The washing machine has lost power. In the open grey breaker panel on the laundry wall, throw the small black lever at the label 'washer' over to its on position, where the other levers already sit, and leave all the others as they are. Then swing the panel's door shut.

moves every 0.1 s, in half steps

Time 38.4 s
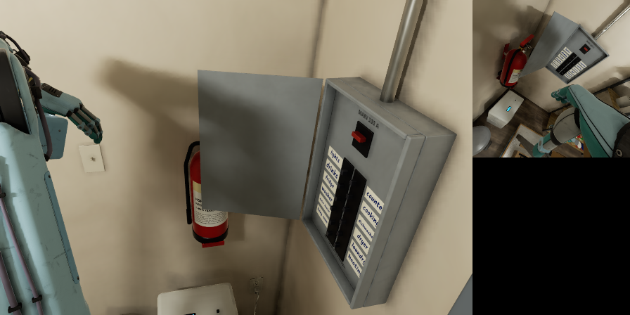C531 R405594425500600500598500521096t515488623i521606624m504606625r487607622l472604602e430535336

R500498498
Rt507504501i500503499m500501500
Rt537526501i501509496m500509499r500504499
Rt558557487i503525486m500522495r499513495l497504497
Rt551582467i505531479m500539482r497528485l494509493
Rt512589453i505530475m500536479r495531480l490516486
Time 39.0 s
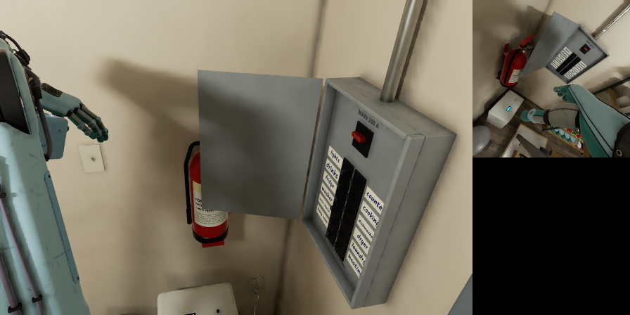C531 R405594425500600500598500521075t573538613i524627613m504629620r486620616l470606601e430535336

Rt487564462m501520487l491516485
Rt480534480i501504496m501507493r498509492l494508492
Rt488510495i499498502m500499500r500503497l497503497
Rt495494506i493475519m499475515r500490508l499499500
Rt492479512i490441528m499428516r502450520l502477512
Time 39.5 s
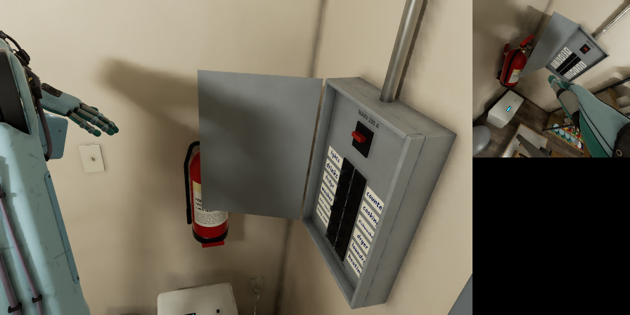C531 R405594425500600500598500521025t559600578i524635606m504645609r483641602l461618591e430535336

Rt483465511i492420521m501401482r506409500l510437506
Rt471456501i497434507m503422455r507413461l515424477
Rt472463494i500464498m502464454r505449446l513446458
Rt481478493i501489498m501493478l508482463
Rt491490498i500497499m500499494l503499483
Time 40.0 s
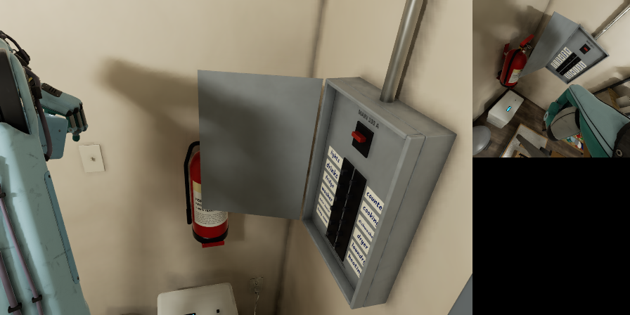C531 R405594425500600500598500521000t526548584i516554626m506544576r490541569l477538566e430535336

Rt497497498i501497499m500500498l501501494
R514502499500494500500t498498499i500498499
R534504501498486502500t498498498i500496499e531488487
R560506501496474502500e553482476
R580508503494466504500t499499499e565478467
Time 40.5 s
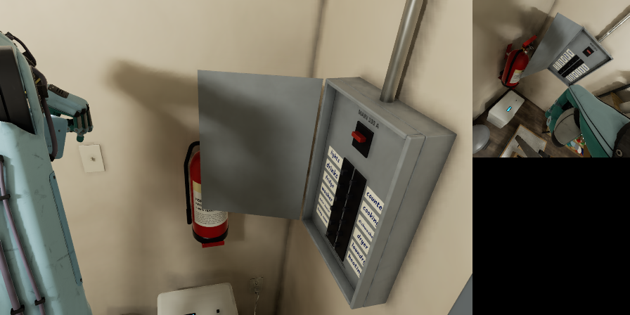C531 R409594425499600499596501528000t522545581i517549625m506544574r490541566l478539560e434534335

R592510502492460502500
R596510502492456502500
R598512502492454502500
R600512500494454502500
R600514500494456500500
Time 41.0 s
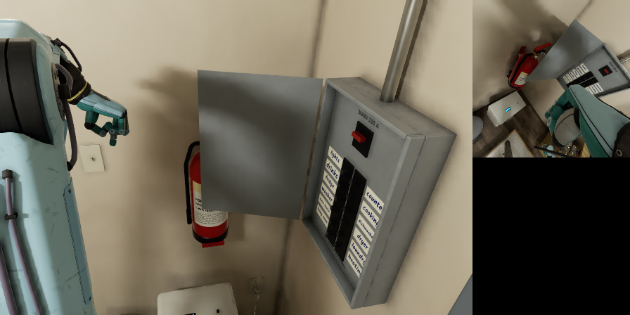C531 R430597426499600492582506557000t521544580i517548625m506544574r490541566l478539560e445529324

R598514500496456498500
R600516500496456498500
R600518500496454498500
R600520498496454496500
R600520498498456494500
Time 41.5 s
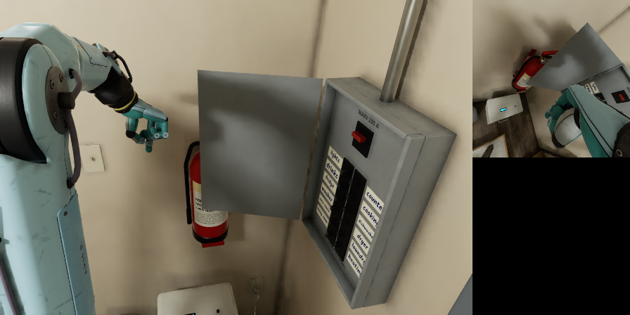C531 R452601426503599488559508581000t521544580i517548625m506544574r490541566l478539560e450527315

R602522498498456492500
R602524498498456490500
R602526498499456488500
R600528500499456486500
R602532500501458482500
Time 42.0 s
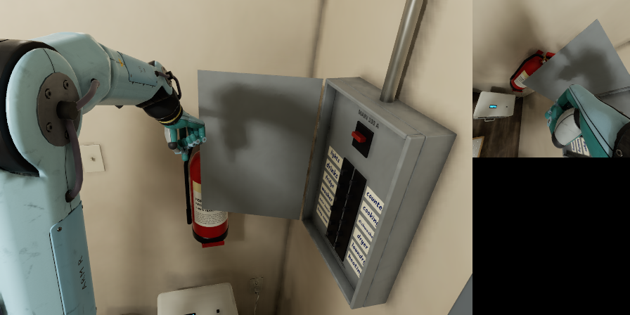C531 R474607425514598489530506595000t521544580i517548625m506544574r490541566l478539560e454527313

R602534500501458480500
R600538498503460476500
R598538500503462474500
R596542502505464472500
R594544504505468470500
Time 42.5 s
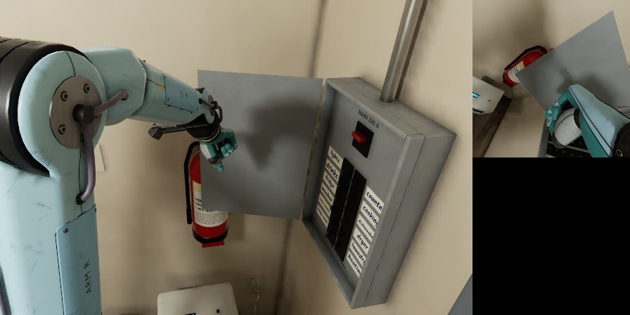C531 R496615426533594497501503600000t521544580i517548625m506544574r490541566l478539560e458527316

R592548504507470466500
R588546504506472464500
R586550506506472464500
R584550506508474464500
R582554509508476462500
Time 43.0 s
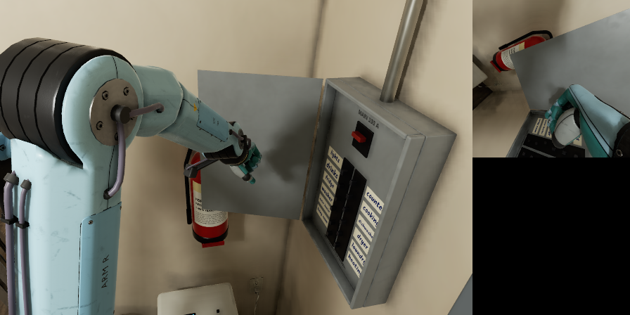C531 R517625428555583510481501598000t521544580i517548625m506544574r490541566l478539560e464529322

R580554509510478462500e522518557
R579554511510478460500e525522565
R580554509510480460500
R577556511510480460500
R575556511510482458500
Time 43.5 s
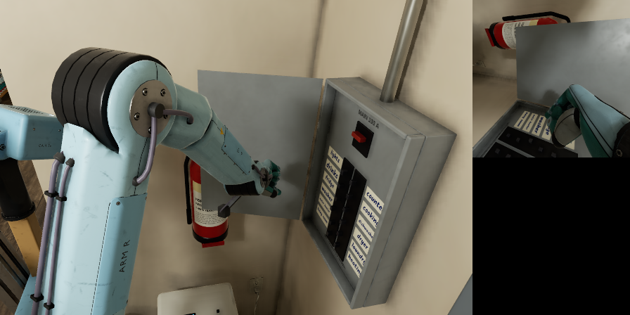C531 R535636431573563526465502594000t521544580i517548625m506544574r490541566l478539560e470534336

R571556511510486458500
R567554511510488458500
R558548510510490462500
R550542508509490468500
R534528505505494476500
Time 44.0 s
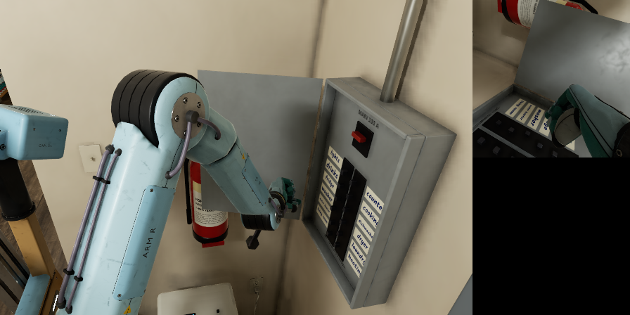C531 R550647434585537537458507590000t521544580i517548625m506544574r490541566l478539560e478545353

R518514503503496486500
hold
hold
R498498498
hold
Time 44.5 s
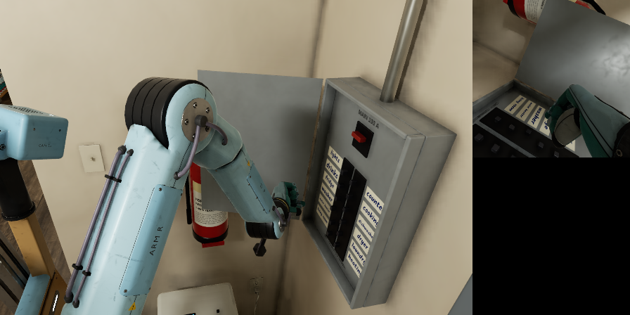C531 R552648434587531539457508590000t521544580i517548625m506544574r490541566l478539560e479548357

hold
hold
hold
R498496498
hold
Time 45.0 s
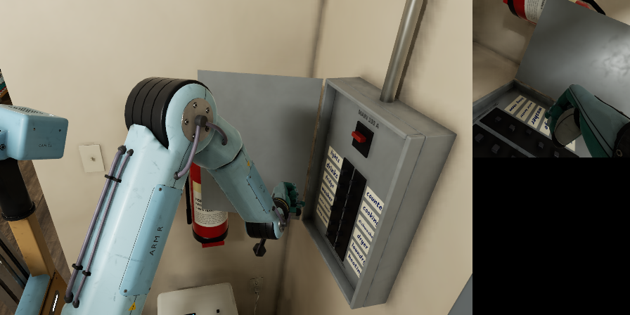C531 R552649434587531539457508590000t521544580i517548625m506544574r490541566l478539560e479548357

hold
R498498498
hold
hold
R518508509502502496500
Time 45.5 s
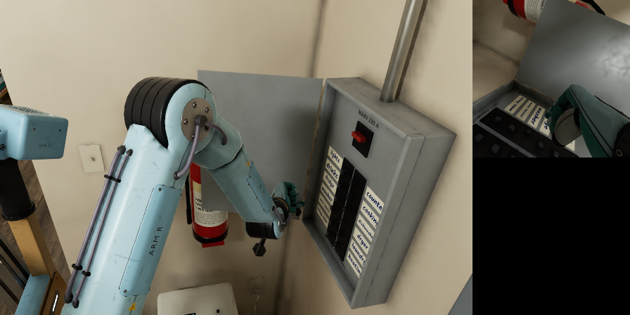C531 R552648434587532539457508590000t521544580i517548625m506544574r490541566l478539560e479547356

R541518520502504492500
R561528531504506490500
R569530533503506488500
R563524527503504488500
R553518522504504490500
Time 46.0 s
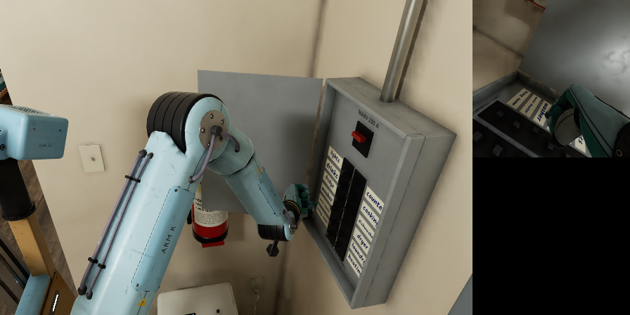C531 R564653440590525536461510591000t521544580i517548625m506544574r490541566l478539560e485556365

R543510514
R536506510
R534502507
R530500501
R522498491
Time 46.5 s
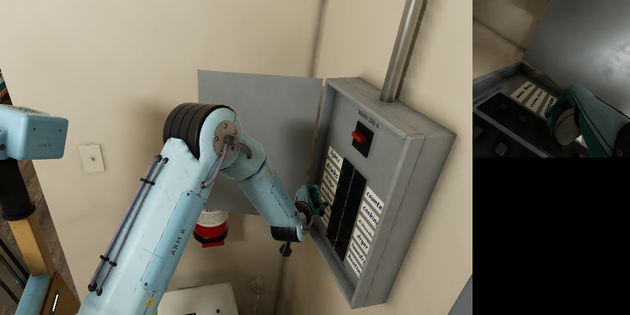C531 R573655443591522535462510592000t521544580i517548625m506544574r490541566l478539560e489561368

R513498483
R507498480
R505498478
R505496476
R505498476
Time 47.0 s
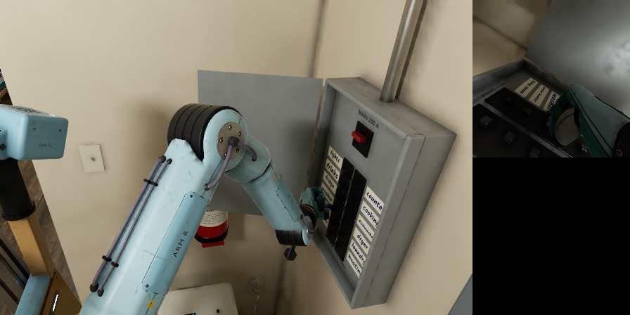C531 R575655439591522536462510592000t521544580i517551626m506544574r490541566l478539560e491561367

R503498480i501496499
hold
hold
hold
R476498495502502498500i500497499
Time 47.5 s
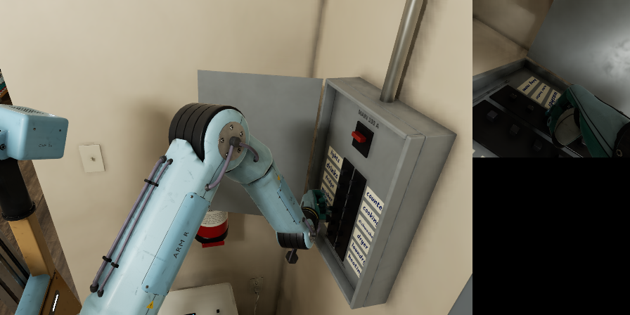C531 R575655437591522536462510592000t521544580i517550625m506544574r490541566l478539560e492560366

R450496496504506496500
R414494498508508494500i500496499
R392490501510512492500
R376482505512514490500i500501500
R370470511513516487500
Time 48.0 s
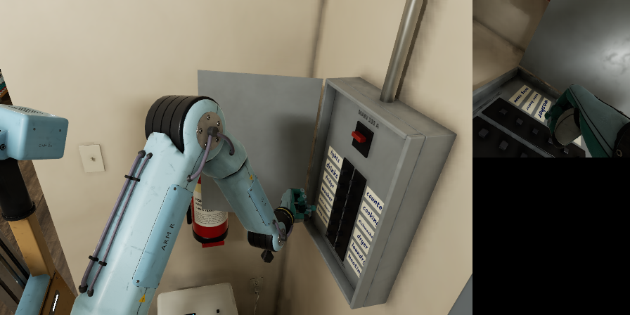C531 R558654437594516531468506594000t521544580i517546624m506544574r490541566l478539560e480558368

R371460517513518487500
R373454523513518487500
R375448529513518487500
R377444533513518487500
R379442537514518489500
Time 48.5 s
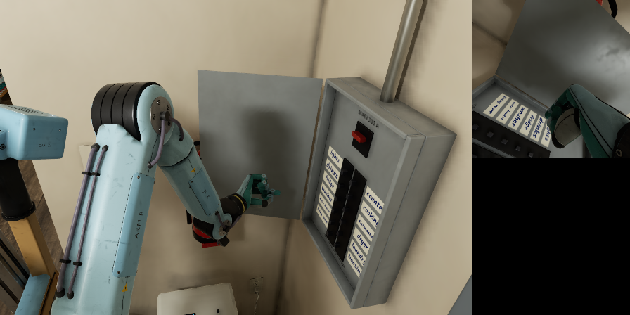C531 R532644443598505520480499598000t521544580i517548624m506544574r490541566l478539560e460554370

R382438539514518489500
R386436541514516489500
R386434541514516489500
R388434543512516492500e468496491
R388432545512516492500e496498496
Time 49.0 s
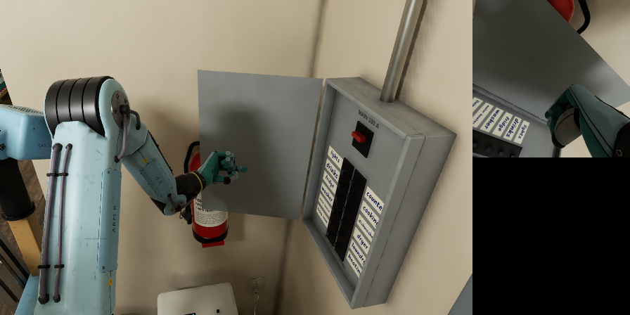C531 R507630452600496508492490599000t521544580i517548624m506544574r490541566l478539560e445552368

R392430545512516492500e518502503
R392428545512516492500e516510511
R392428545510516492500e511516520
R392428547510516494500e505524526
R392428547510514494500e501530532
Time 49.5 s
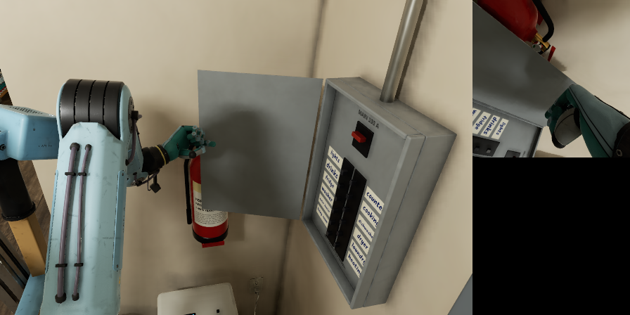C531 R483615462599491496503483598000t521544580i517548624m506544574r490541566l478539560e448554370

R396428548510516494500e500540540
R402432558510516494500e486554551
R413440574510520494500e471574563
R442460597510522492500e451600576
R471478613510524492500e443626582
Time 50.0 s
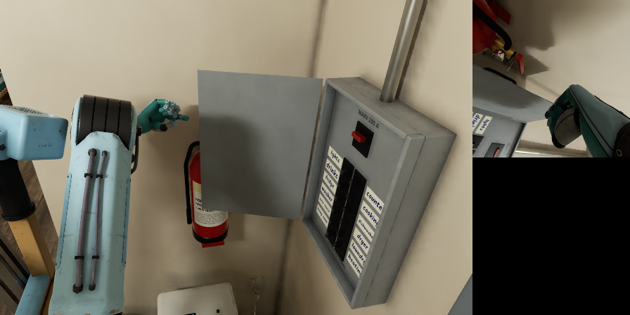C531 R464601476597488481515476596000t521544580i517548624m506544574r490541566l478539560e444567381

R495490608508520492500
R506496592506516494500
R508496556
R505498526502502496500
hold
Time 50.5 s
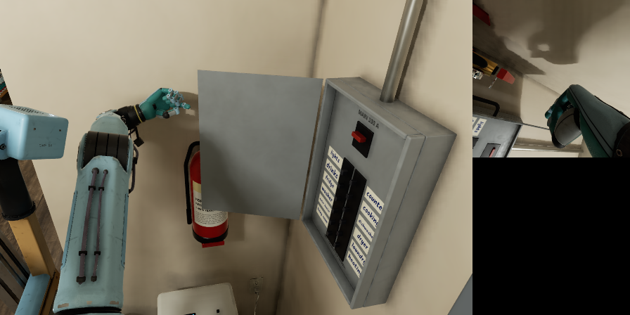C531 R464600493594486469526472592000t521544580i517548624m506544574r490541566l478539560e436589394

R500496500
hold
hold
R524498499502504500500
R550498498502508500500
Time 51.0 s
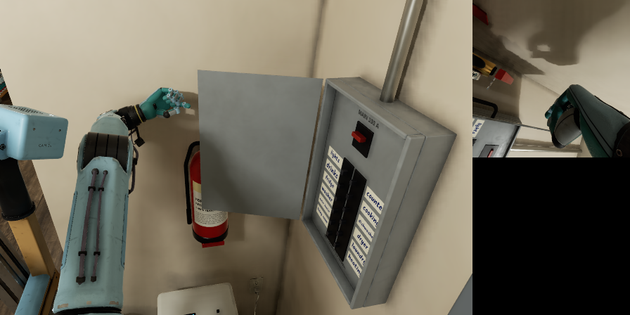C531 R464600493594485470525471592000t521544580i517548624m506544574r490541566l478539560e436590394

R572498495502512498500
R574498487502516498500
R563498469500520498500
R548498452498522500500
R525496439498518500500
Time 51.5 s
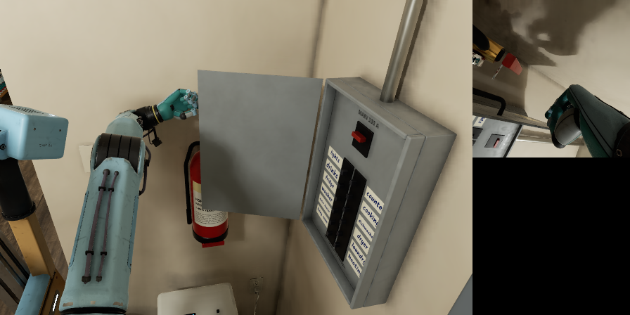C531 R478600489589484458536470588000t521544580i517548624m506544574r490541566l478539560e443590395

R509496430498514502500
R502496416498510502500e498424460
R504496398498510502500i499503501e490410448
R511496379496510504500
R520496367496510504500
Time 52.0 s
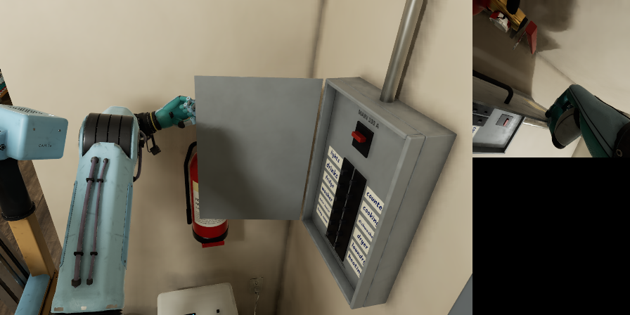C531 R479600470586484452543473586000t521544581i517551625m506544574r490541566l478539560e443574386

R532496363496508504500
R536498362496506504500i501496499
R544498364496504506500i500498500e519412419
R553498368496502506500e506418416
R563496371496502506500i500498499e502424414
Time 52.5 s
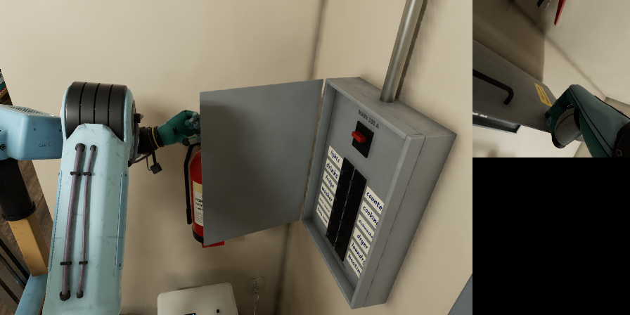C531 R488600442585485450547477585000t521544580i517548625m506544574r490541566l478539560e448554370

R571498377496500506500e510432415
R581498383496498506500i500501500
R589498388496496506500i500502501
R598498396496496504500i500502501
R602498404496496504500
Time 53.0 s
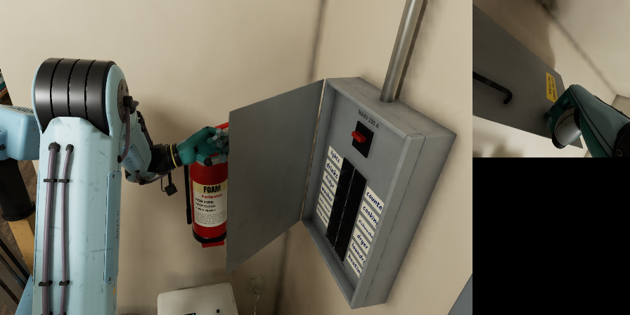C531 R505600417587486452546482587000t521544580i518547624m506544574r490541566l478539560e452540352

R608498411496494506500
R615498419496492506500
R621498429498492506500
R626498439498492506500
R628498449498492506500
